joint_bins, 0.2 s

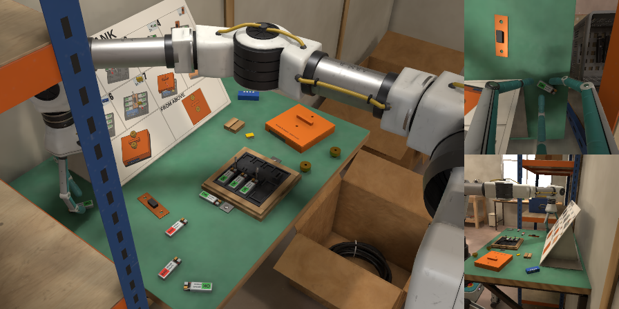R joints 97 7 -90 44 -90 91 163, 705 23 874, 0 0 -100, 59 80 0, 40, tips 0 -26 199, 22 13 200, -23 13 200. Torso joints 272. Camera 94 429 1582, 40 -63 -66, -85 -53 -1

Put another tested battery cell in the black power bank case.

127 127 128 127 128 127 128 58 128 128 128 128 128 128 128 128 128 128
